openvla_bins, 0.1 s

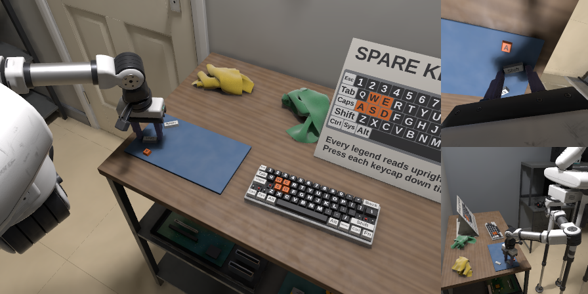R -192 -35 1004, 5 60 80, -99 -5 10, 46. Base. Camera 1571, -5 -66 -75

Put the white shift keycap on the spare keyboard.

128 128 128 128 128 128 98 128 128 128
